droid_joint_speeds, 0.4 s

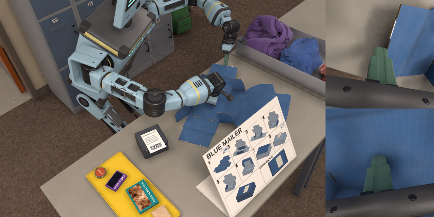R joints 110 14 -89 69 -81 77 -131, 563 -12 16, -15 28 -95, 4 -96 -29, 0. L joints 128 53 -113 89 -68 65 -151, 551 290 38, -1 -32 -95, 1 -95 32, 0. Torso joints 367. Base. Camera 881 -1136 1188, -33 61 -72, 92 39 -9

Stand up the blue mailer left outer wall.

[0.01, 0.00, 0.00, 0.01, 0.00, 0.01, 0.01, 1.00, -0.16, 0.12, 0.20, -0.08, 0.58, -0.13, -0.43, 1.00, -0.005, 0.000, 0.000, 0.000]
